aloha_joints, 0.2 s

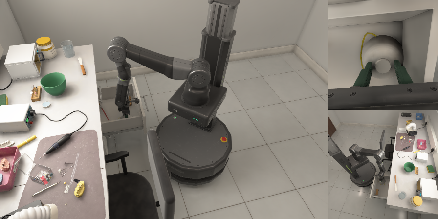R joints 65 81 86 -1 13 -19, 194 -435 389, 0 0 -100, 71 71 0, 47. Torso joints 280. Camera 1064 375 1689, -60 -35 -72, -51 86 1
[1.126, 1.418, 1.500, -0.010, 0.222, -0.333, 0.43, 0.280]

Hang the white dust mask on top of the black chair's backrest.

[1.127, 1.419, 1.497, -0.006, 0.226, -0.338, 0.40, 0.280]
